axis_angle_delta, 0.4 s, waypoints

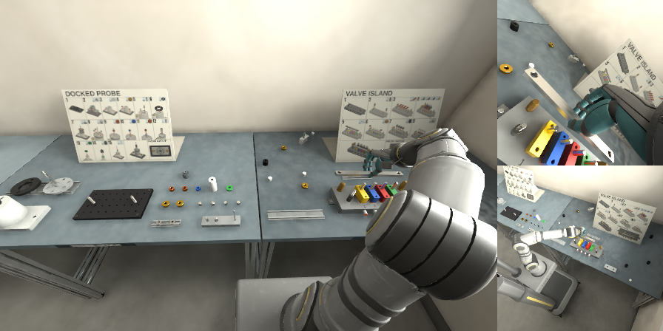R 423 -253 123, 0 -1 -100, 100 -2 0, 11, tips 13 27 104, 17 50 106, 3 50 106. Base. Camera 21 156 551, 72 -2 -69, -3 -100 0

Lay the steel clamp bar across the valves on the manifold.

position: -4.4 -4.6 -0.7; rotation: 0.01 -0.04 1.00 1.0; gripper: 0.0; thumb: 0.2 1.6 -0.5; index: 0.0 -1.1 -0.4; middle: 0.1 -0.5 -0.2
base: 0.0 0.0 0.0
